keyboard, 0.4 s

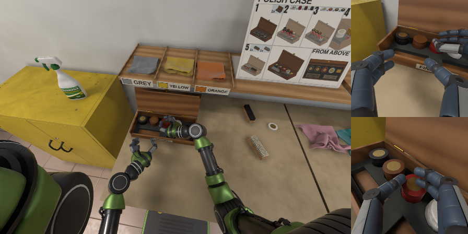R -67 662 462, -52 38 76, 78 -16 61, 16, tips 0 -15 145, 12 17 146, -12 19 147. L -158 641 325, -7 33 94, 100 -1 8, 56, tips 0 37 145, 12 -36 147, -12 -36 147. Base. Camera 1531, 0 80 60, 100 0 0

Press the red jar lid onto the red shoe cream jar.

R> d1 f2 x14 thumb 0 6 0 index 0 -4 0 middle 0 -3 0 L> x1
